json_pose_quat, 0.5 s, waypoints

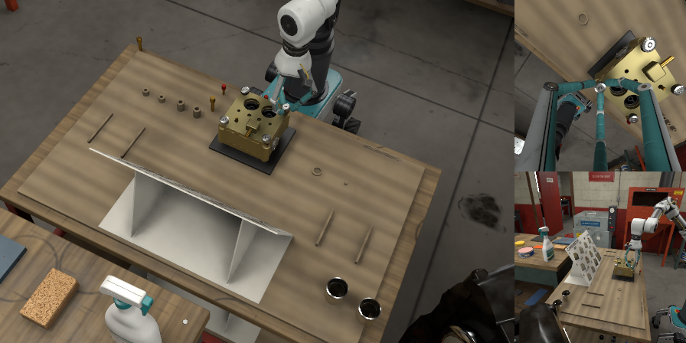R 550 167 125, 0 0 -100, 35 -94 0, 20, tips 0 -17 198, 15 8 199, -14 9 199. Base. Camera 1451 535 1250, -51 -24 -83, -51 86 7
{"arm": {"position": [0.550, 0.167, 0.125], "rotation": [0.000, 0.984, 0.180, -0.001], "gripper": 0.020, "thumb": [0.000, -0.017, 0.198], "index": [0.015, 0.008, 0.199], "middle": [-0.014, 0.009, 0.199]}, "base": [0.000, 0.000, 0.000]}

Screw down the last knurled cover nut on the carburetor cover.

{"arm": {"position": [0.550, 0.167, 0.124], "rotation": [0.000, 0.738, 0.675, -0.002], "gripper": 0.022, "index": [0.015, 0.009, 0.199], "middle": [-0.016, 0.009, 0.199]}}
